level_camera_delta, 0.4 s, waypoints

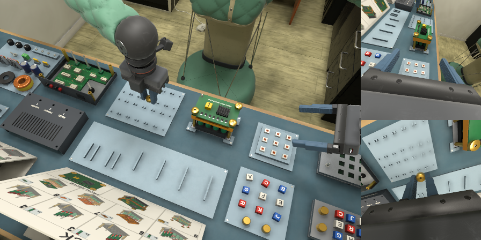R -95 578 422, 0 100 0, 89 0 -45, 21. L 293 562 320, -85 41 34, 38 0 93, 96. Base. Camera 698, -1 86 52, 100 1 0

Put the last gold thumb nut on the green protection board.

R585495517500438500479 L500500500 B500500500
